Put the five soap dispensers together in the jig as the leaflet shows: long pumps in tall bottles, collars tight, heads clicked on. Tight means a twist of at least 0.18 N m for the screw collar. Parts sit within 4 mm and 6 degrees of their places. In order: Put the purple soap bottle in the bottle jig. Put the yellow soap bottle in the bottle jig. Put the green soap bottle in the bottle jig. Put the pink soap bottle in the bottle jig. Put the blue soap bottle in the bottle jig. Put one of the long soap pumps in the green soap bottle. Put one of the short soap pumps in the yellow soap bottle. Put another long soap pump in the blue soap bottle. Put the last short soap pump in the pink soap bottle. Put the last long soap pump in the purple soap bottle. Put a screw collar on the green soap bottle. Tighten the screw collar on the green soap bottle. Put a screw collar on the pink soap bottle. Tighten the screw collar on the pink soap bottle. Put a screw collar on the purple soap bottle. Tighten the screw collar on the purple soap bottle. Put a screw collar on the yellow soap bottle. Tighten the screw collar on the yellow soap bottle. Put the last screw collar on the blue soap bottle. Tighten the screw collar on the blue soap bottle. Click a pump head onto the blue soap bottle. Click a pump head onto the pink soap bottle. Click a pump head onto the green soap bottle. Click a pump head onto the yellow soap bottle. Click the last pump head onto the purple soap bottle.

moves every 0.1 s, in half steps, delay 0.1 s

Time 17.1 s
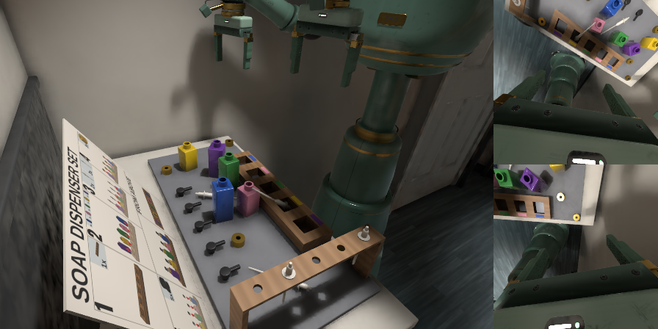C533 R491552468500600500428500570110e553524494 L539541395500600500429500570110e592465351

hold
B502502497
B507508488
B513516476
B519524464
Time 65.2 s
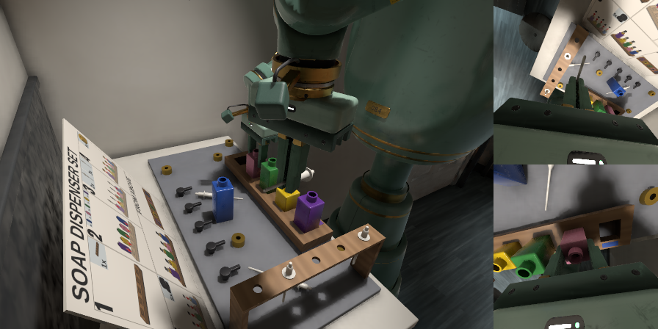C533 R511604413500600500451500587041e533554482 L516558323500600500425500567003e577473299

R500514500
R502512501
R502512501
R500510500e511506496
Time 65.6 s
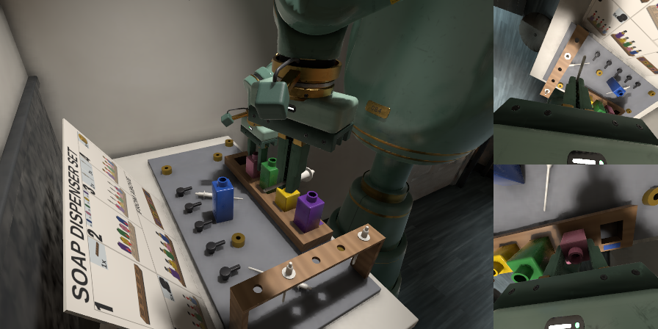C533 R511607413500600500451500587041e534554482 L516558323500600500425500567003e577473299

R500506500
hold
L500500500
R500502500500500500500
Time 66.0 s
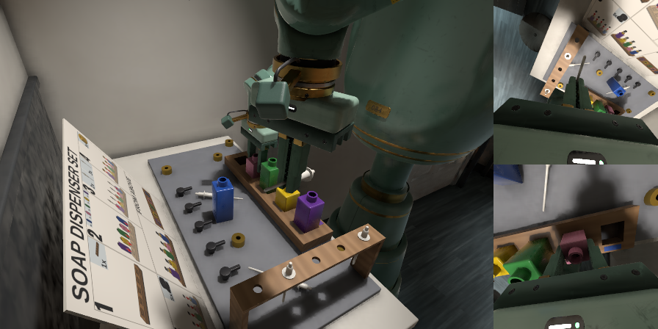C533 R511608413500600500452500587041e535555481 L516558323500600500425500567003e577473299

hold
R500502500500500500515
hold
hold
hold
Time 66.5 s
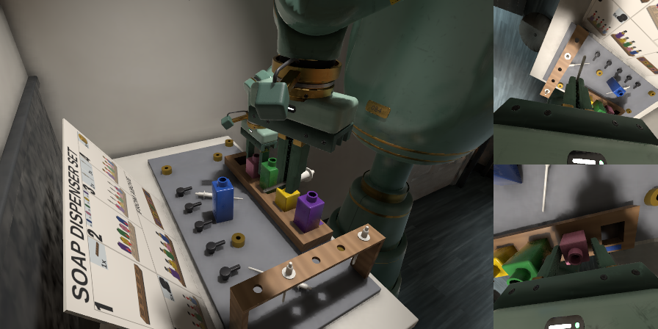C533 R511608413500600500452500587056e535555481 L516558323500600500425500567003e577473299

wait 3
R500490500
R500480500
R500464500
R497454500
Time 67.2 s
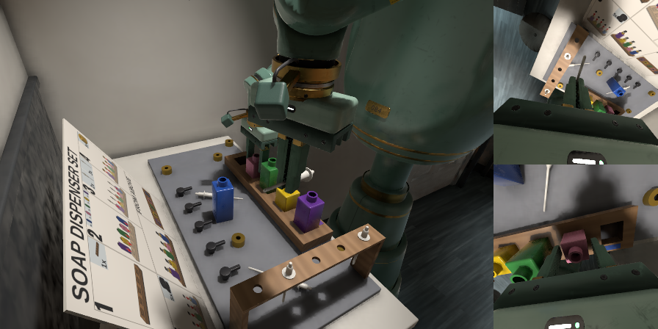C533 R511605413500600500451500587056e534554481 L516558323500600500425500567003e577473299

R497444497
R494442492500502500500
R481454476500508500500
R467468459501514498500
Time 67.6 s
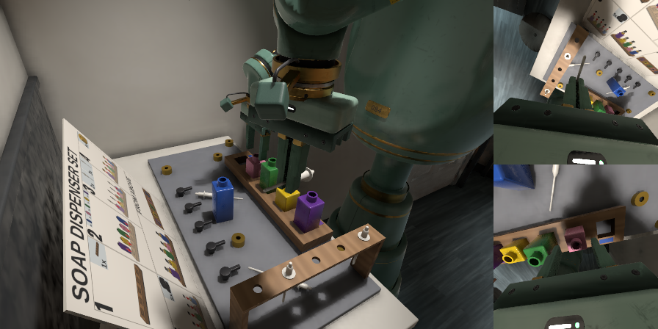C533 R509594412499600499453500588056e528551480 L516558323500600500425500567003e577473299

R456476444501518498500
R451480437500520500500e474492428
R457488430499514502500
R464496425
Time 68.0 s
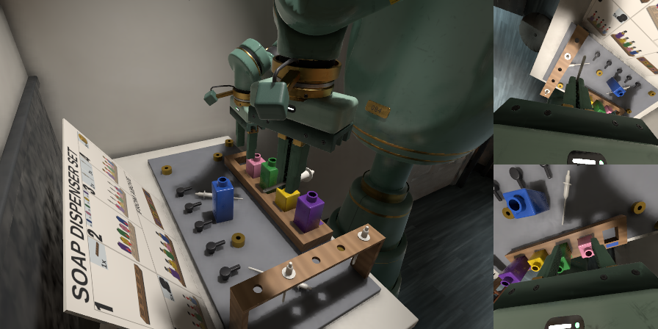C533 R501590402500600500463500593056e523550469 L516558323500600500425500567003e577473299

R468498423
R470500424
R475502434
R480504446
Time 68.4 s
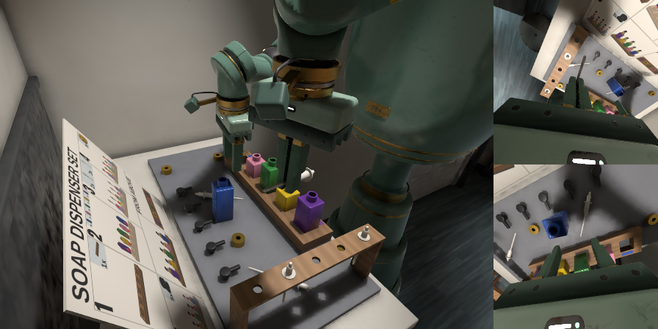C533 R493590384500600500465500594056e520546448 L516558323500600500425500567003e577473299

R486504464499500502500
R492506478
R496504489
hold
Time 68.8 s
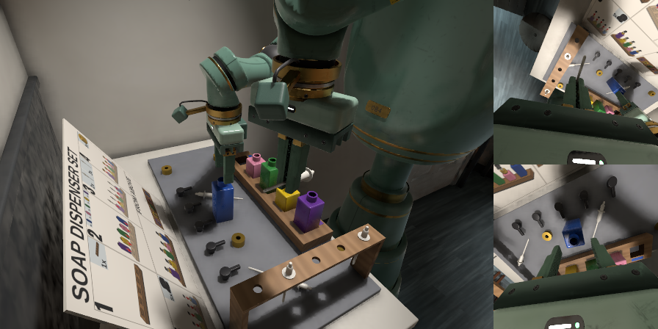C533 R490591377500600500465500594056e520544443 L516558323500600500425500567003e577473299

hold
hold
hold
R502506501
R500514500
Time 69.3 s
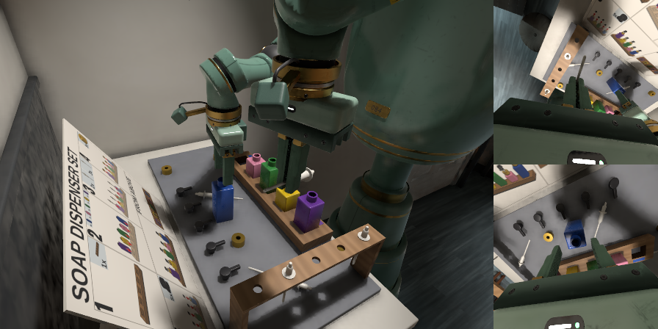C533 R490591377500600500465500594056e520544443 L516558323500600500425500567003e577473299

R500526500
R500534500
R500540500
R498538499
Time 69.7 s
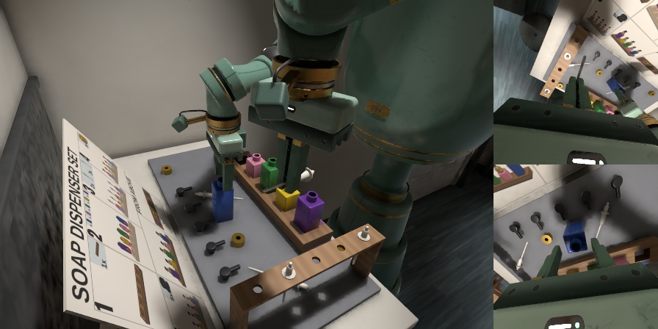C533 R490597376500600500465500594056e521545442 L516558323500600500425500567003e577473299

R500530500
R500520500500502500500
hold
hold
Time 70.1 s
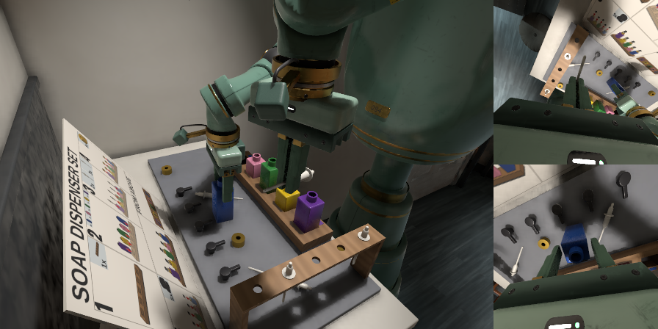C533 R490603376500600500466500594056e522545441 L516558323500600500425500567003e577473299

hold
R502500501
hold
hold
R502498501
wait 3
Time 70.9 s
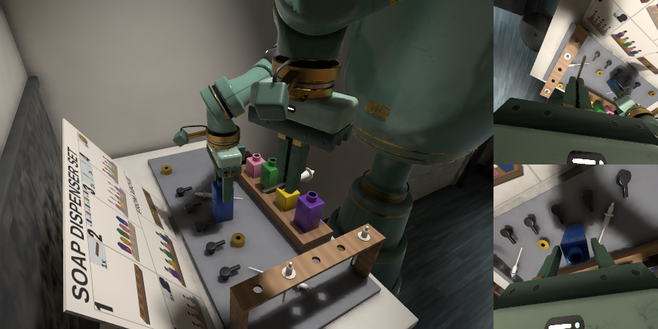C533 R490603376500600500466500594056e522546442 L516558323500600500425500567003e577473299

R502500501500500500460
R502500501500500500460
R500500500500500500460
R500500500500500500490
R500500500500500500490
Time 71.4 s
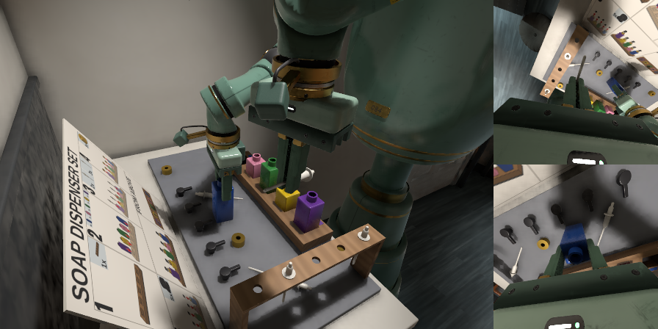C533 R490603377500600500466500594041e522546442 L516558323500600500425500567003e577473299

R500500500500500500490
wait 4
R502490501
R502476501
R502462501
R500454506
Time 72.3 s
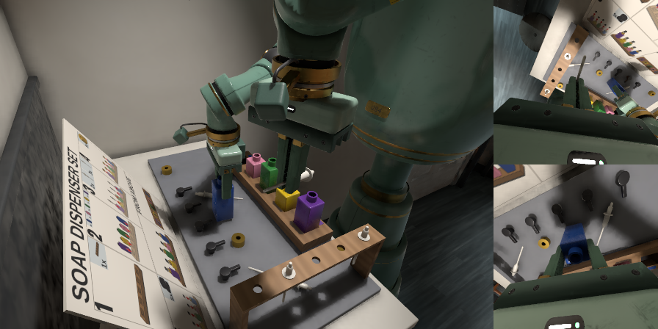C533 R490601377500600500466500594041e522545442 L516558323500600500425500567003e577473299

R499460523500498500500
R499472544500496500500
R501486567500494500500
R500496584501494498500
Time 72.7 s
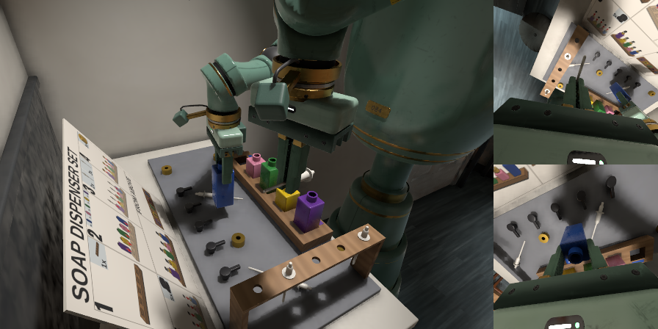C533 R490592383499600499464500593041e520547451 L516558323500600500425500567003e577473299

R499500591501494498500
R498498592501494498500
R499496594501492498500
R499496594501492498500e511500586
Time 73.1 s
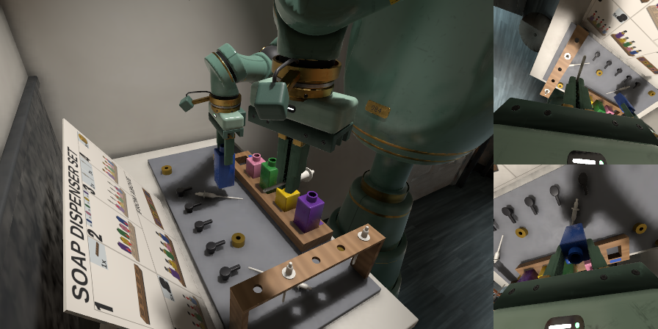C533 R490592401500600499460501592041e521548469 L516558323500600500425500567003e577473299

R505498593500492500500
R513500590502492501500
R532500580503492500500
R549502565501494498500
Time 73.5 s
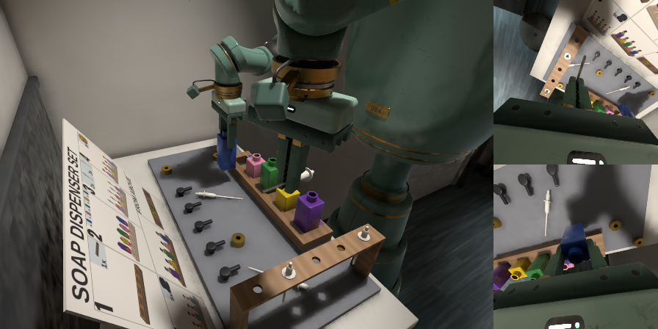C533 R492591420499600499454500589041e525546487 L516558323500600500425500567003e577473299

R551504545e530496554
R545506530
R530510517
R516512509
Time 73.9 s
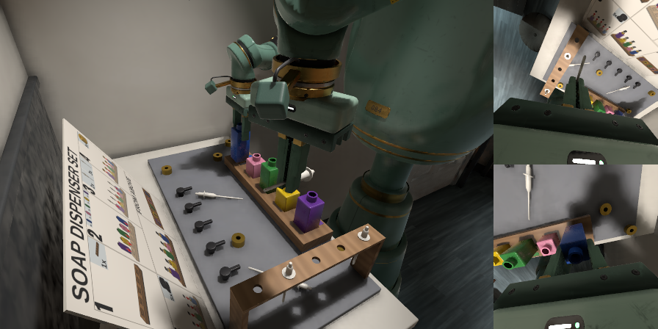C533 R501592429499600500453500588041e530546496 L516557323500600500425500567003e577473299

R506508502
hold
hold
hold
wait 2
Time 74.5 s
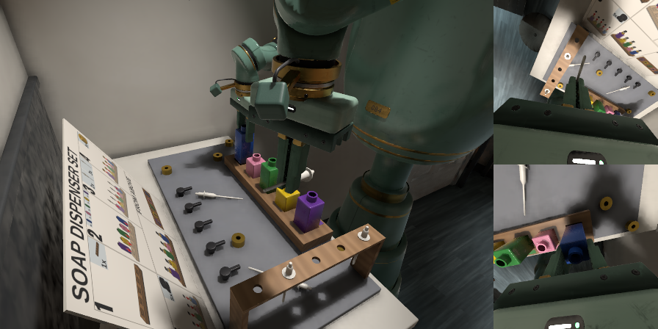C533 R502594429500600500453500588041e531546496 L516558323500600500425500567003e577473299

hold
R500498497
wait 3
R502500501500498500500
R500500500
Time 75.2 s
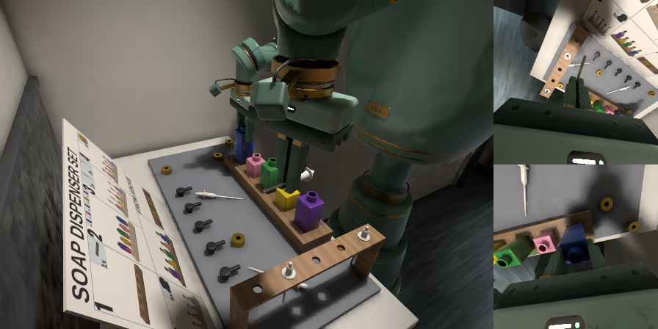C533 R502594429500600500453500588041e531546496 L516558323500600500425500567003e577473299

R500502500
R500504500
R500508500
R500508500
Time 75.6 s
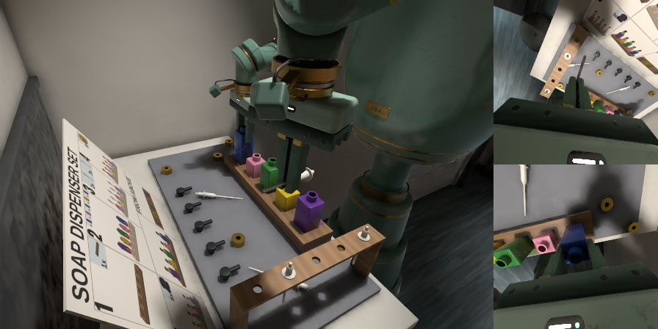C533 R502595429500600500452500588041e531547495 L516558323500600500425500567003e577473299

R502506501
R500506500
R500508500
R500506500
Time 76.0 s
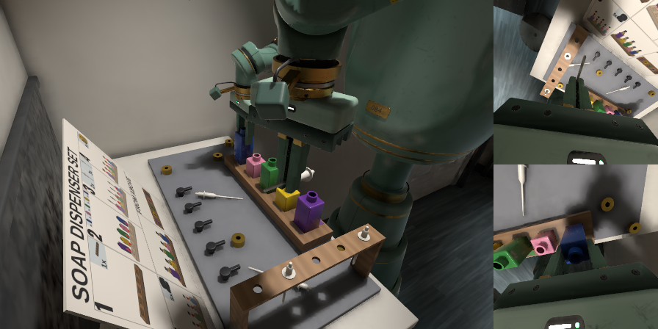C533 R502596429500600500452500588041e532547495 L516558323500600500425500567003e577473299

hold
R500500500
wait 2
R500504500
R500510500
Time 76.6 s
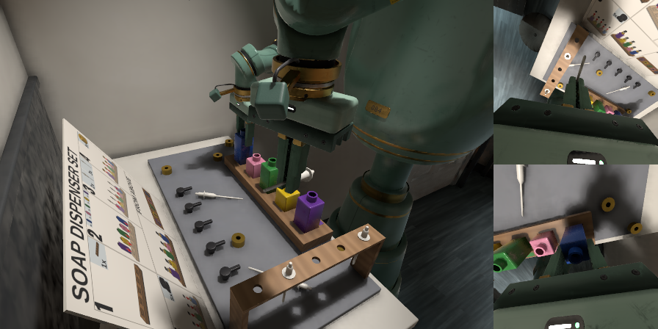C533 R502597429500600500452500588041e532547495 L516558323500600500425500567003e577473299

R500514500
R500514500
R501512498
R500510500
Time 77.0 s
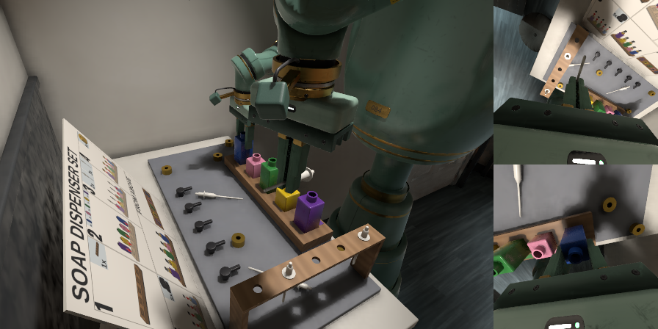C533 R502600429500600500452500588041e533548495 L516558323500600500425500567003e577473299

R500506500
hold
hold
R500502500500500500515
hold
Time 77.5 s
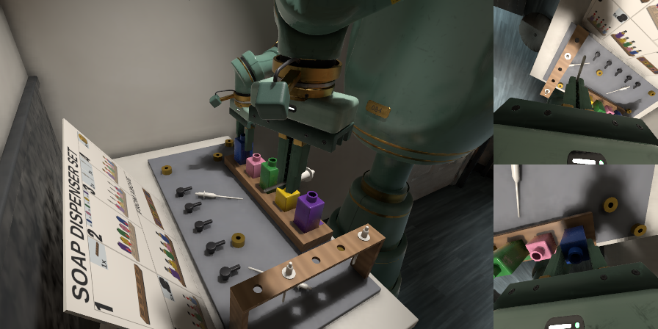C533 R502601429500600500452500588041e533548495 L516558323500600500425500567003e577473299

hold
hold
hold
hold
R497490497 L500500506503498500500
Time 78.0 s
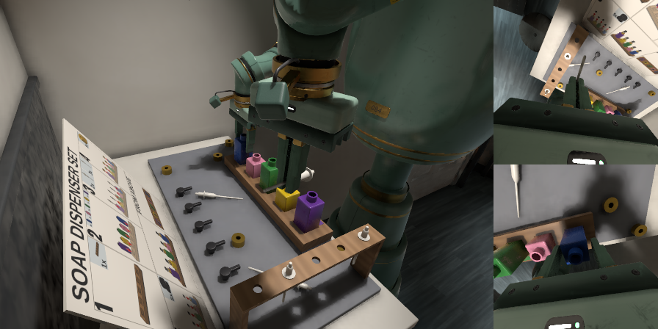C533 R502601429500600500452500588056e533549495 L516558323500600500425500567003e577473299

R490482494 L499502510507494498500
R478468489 L500506516511490496500
R470458483e473492480 L502510523517488496500
R471450475 L502510528521486494500
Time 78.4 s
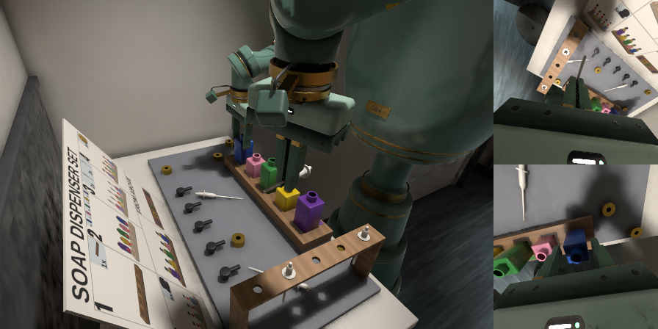C533 R498595427500600500452500588056e529547492 L516559327502600507421497562003e577476299

R482446466 L501512533524482494500
R499442455 L502512535526480494500
R517438443 L500514537528480492500
R523436438 L502514535528480492500
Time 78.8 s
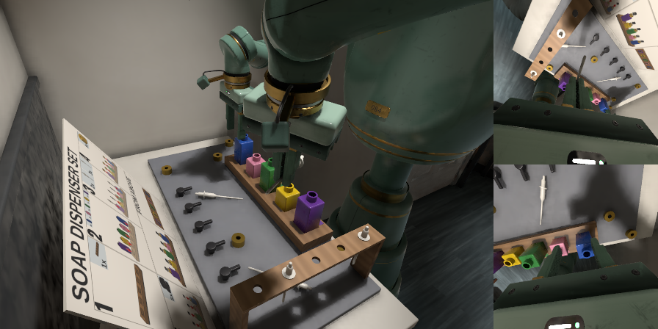C533 R497583418500600500452500588056e520543485 L516562334505596526413492549003e577483298

R525438440496502499500 L502514535526480494500
R523444448487502497500e478488471 L500514537526480494500
R523452454477502493500 L502514538526480494500
R524460460470504493500 L502514538526480494500
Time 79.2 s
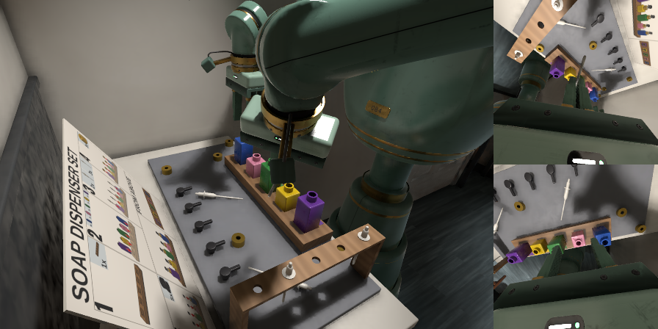C533 R502571406502600491453509588056e515540478 L516565342505589544407488534003e578490297

R521464463467504493500 L502514538526480494500
R520464464464504493500 L502514538528480492500
R521462463464504493500e534530500 L500514537528480492500
R521462463464504493500 L500514537526480494500
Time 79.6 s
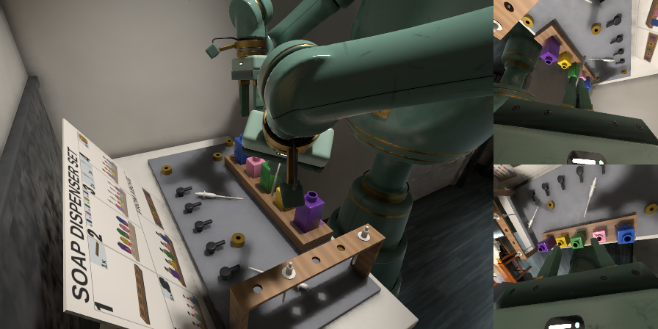C533 R506564398506594467457532584056e520545479 L516568350502579561402489518003e579499296

R521464463467504493500 L502514535526480494500
R520464464467504493500 L503514537526480494500
R521462463465504494500e540534487 L500514537526480494500
R518464466465504494500 L500514537526480494500
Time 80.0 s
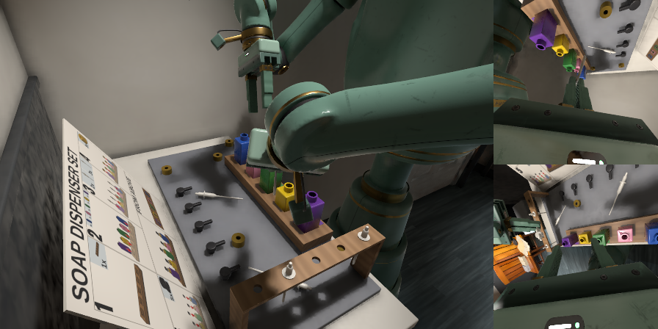C533 R510556391509583445462554575056e527551477 L516571357496566575400492502003e582508296

R520468467468504494500 L502514535525480492500
R515482470477504496500 L503510531524484494500
R512498471486502498500 L502508525519486496500
R507514470493500499500e529520472 L500506518514490496500
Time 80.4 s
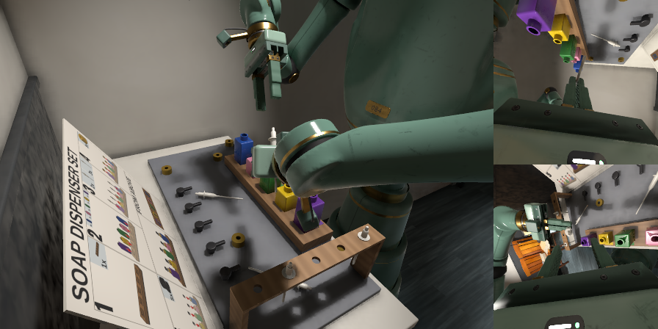C533 R513552384510572431465567565056e534556474 L516573364489553584401498489003e585516297

R506524468 L500504513508494496500
R505526475498500499500
R504520483 L500500503502498501500
R502510491
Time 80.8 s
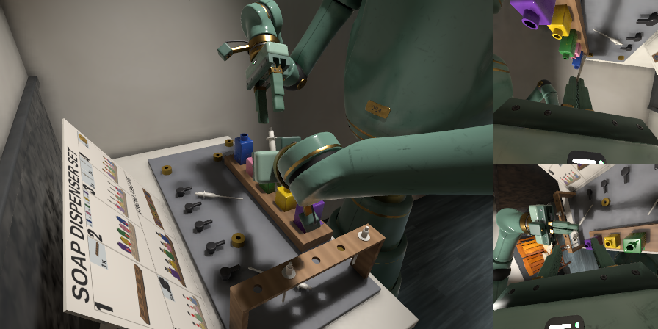C533 R514557379511571430465569564056e539559469 L516574365487550586401499486003e586518298

L502500501500500500500
hold
hold
hold
R499504492500500500468
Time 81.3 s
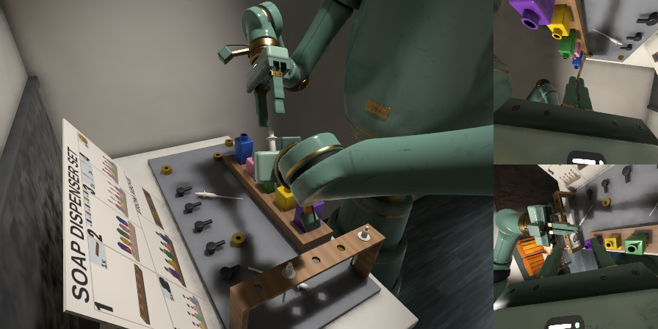C533 R514557378511571430465569564056e539559468 L516574366487550586401499486003e586518298

R501512483
R501516477
R501520477
R501518480e517508477
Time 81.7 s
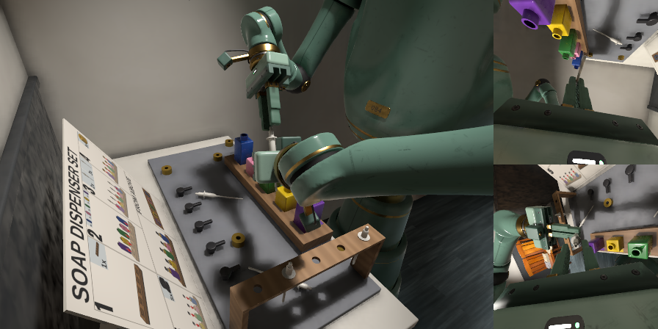C533 R514560375511571430465569564024e540560466 L516574366487550586401499486003e586518298

R503514484
R504508493
hold
hold
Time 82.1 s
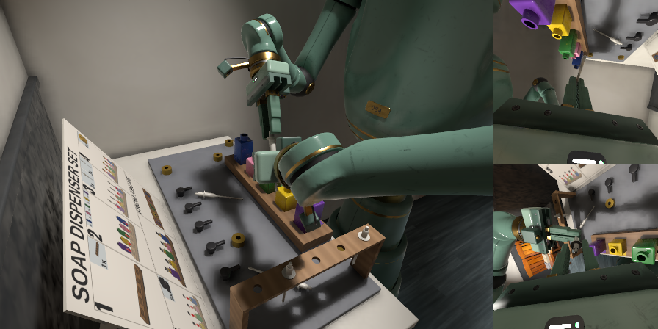C533 R514563372511571430465569564024e543561463 L516574366487550586401499486003e586518298

R500500500
hold
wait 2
R502500501500500500476
R501500498
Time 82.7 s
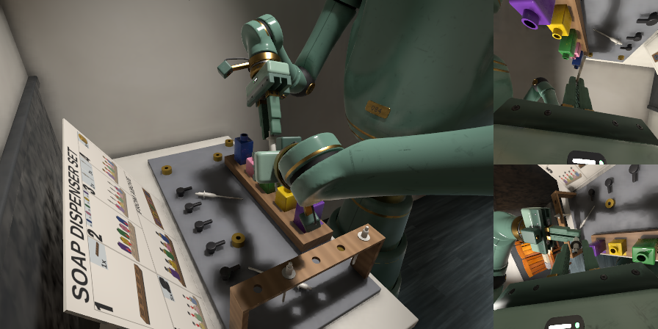C533 R514563372511571430465569564024e543561463 L516574366487550586401499486003e586518298

R501500498
hold
hold
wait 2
L502498501500500500525
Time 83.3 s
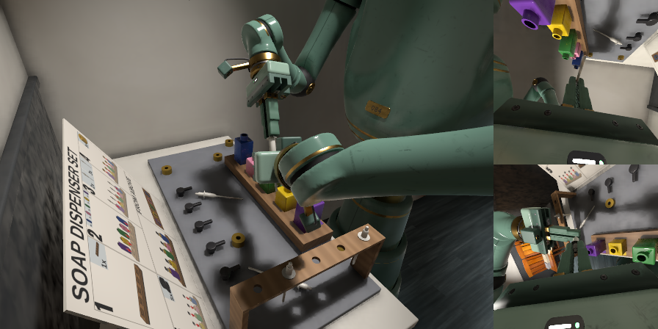C533 R514563372511571430466569564009e543561462 L516574365487550586401499486003e586518298

hold
hold
L500500500
hold
hold
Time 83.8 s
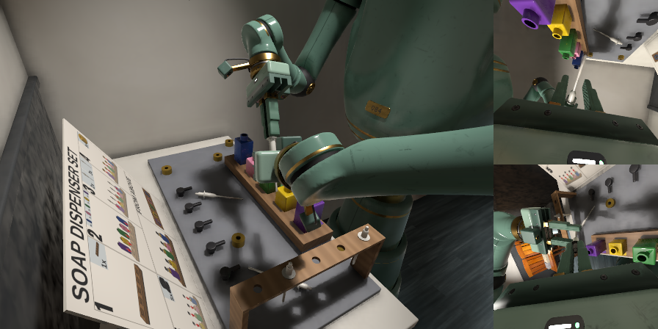C533 R514563372511571430465569564009e543561462 L516574366487550586401499486028e586518298

L502494491
L504488480
L507478464
L511474457497502500500
L518480457490506502500
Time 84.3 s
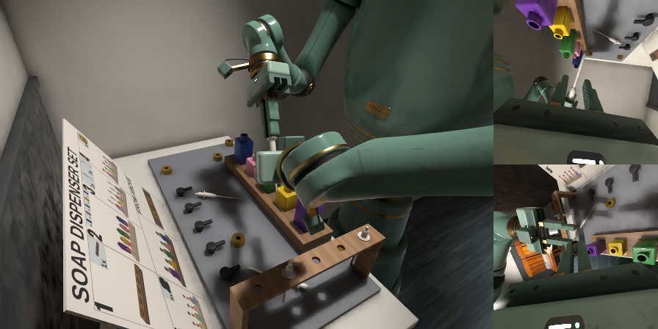C533 R514563372511571430466569564009e543561462 L517571360487550586401499486028e589515295

L524490465483514504500
L528498476478518508500
L531502482475520508500
R502498504504500501500 L534504484472522508500e499458489
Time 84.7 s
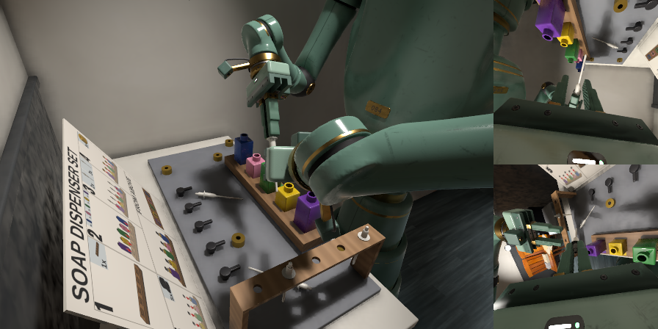C533 R514563372511571430466569564009e543561462 L522569354493560580400494496028e591509291

R501498508509500502500 L533504483471522507500
R502498513513498503500 L531504485471522507500
R504496517517498504500 L534506484472522508500
R505494522525498505500 L533504483472520508500
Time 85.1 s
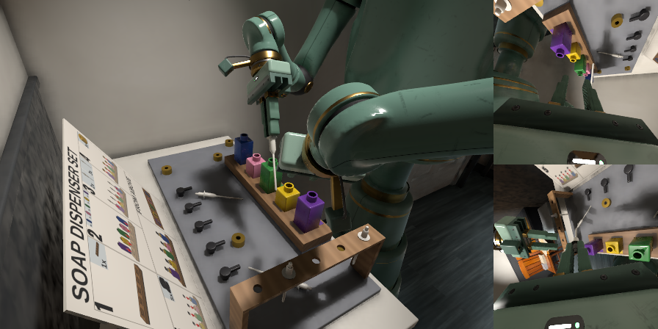C533 R515563374510575435464563568009e539559463 L529570350501575566401489513028e591501289

R506496526530496505500 L533504483472520508500
R508496531532496506500 L531504485472522508500
R507496532532496506500 L531504485472522508500
R507496532532496506500 L531504485471522507500
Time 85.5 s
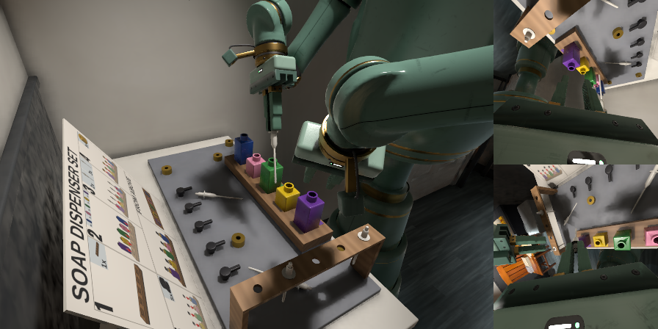C533 R516562379507588452460546579009e527553464 L536572346504587549406487530028e591494288

R507496529533494504500 L533504483471520507500
R507496529535494506500e437450491 L533504483472520508500
R507496529535496506500 L533504483472520508500
R507494529532496506500 L534506484471522507500
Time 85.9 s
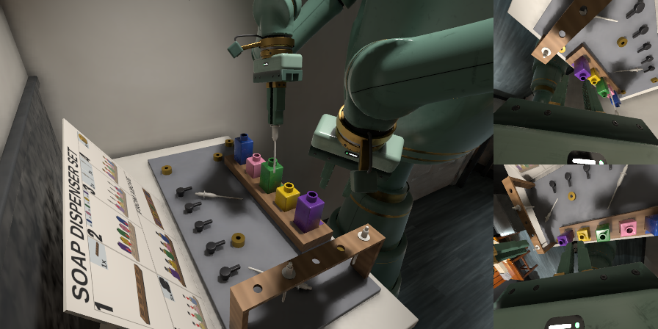C533 R517561385504597475455524586009e514542462 L542573343504595530412490546028e591487287

R505494531530496505500e437424494 L533504486472522505500
R505498528526496504500 L533504486474522506500e488466508
R505500525521498502500e464446496 L531506485475520508500
R508504522514498502500 L530514486478516508500
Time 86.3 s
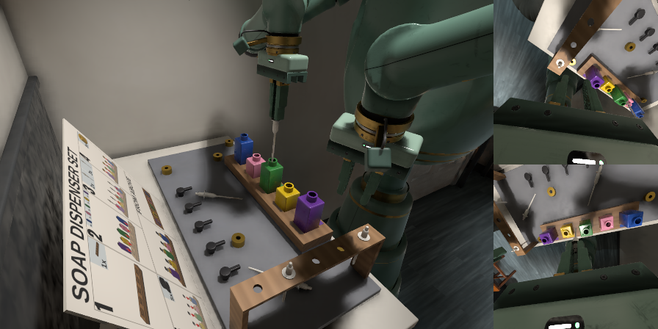C533 R518561391501600495453505588009e505529461 L549574339502599510421496561028e589481289

R508508522507500501500e488480511 L525522489483510504500
R506510521503500500500 L521534491492506501500e498524499
R504510517 L518544494e508544494
R504508511 L514540496
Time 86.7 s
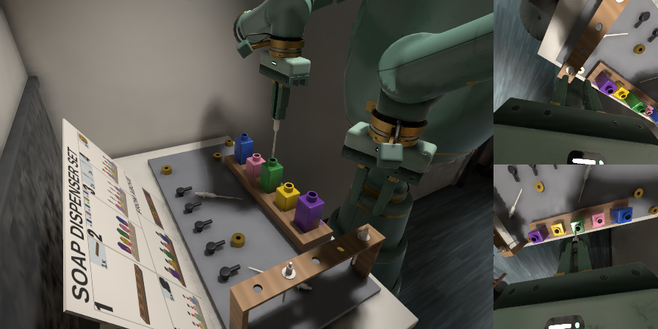C533 R520563396500600500453500588009e503528464 L554580337500600500425500567028e589485289

L508526496
L507516501
hold
L500500500
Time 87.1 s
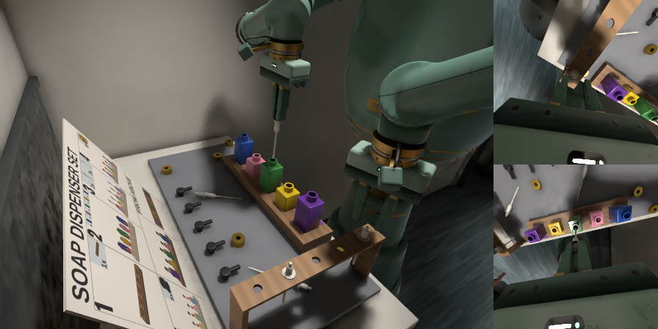C533 R520564396500600500452500588009e504528465 L555585337500600500425500567028e589488289

hold
hold
hold
R498506499 L501508498500500500494
R498516496 L504518495
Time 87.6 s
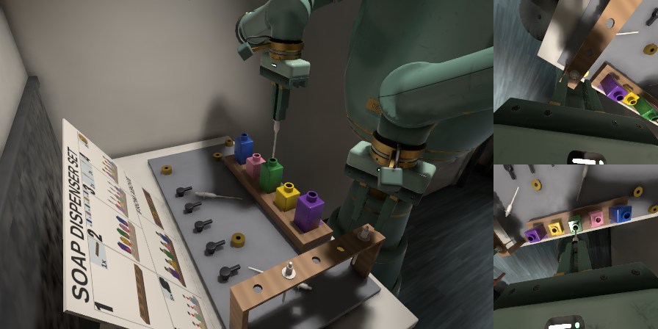C533 R520564396500600500452500588009e504528465 L555585336500600500425500567028e590488289

R500528497 L504526495
R500536500 L503528497
R499546502 L500526500
R502552501e535544508 L499520502
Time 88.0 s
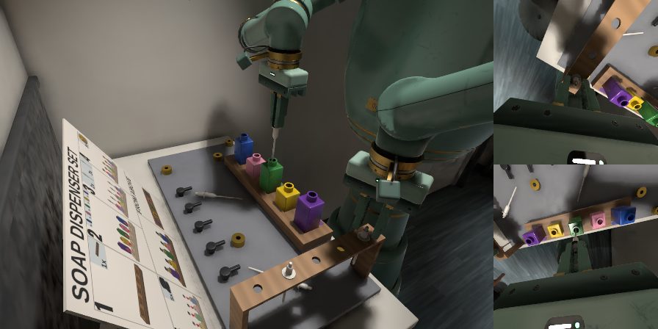C533 R519570396500600500453500588009e508534466 L556591336501600500425500567022e589492289

R502550501 L502512501
R500544500
R502536501 L500500500
R502530501
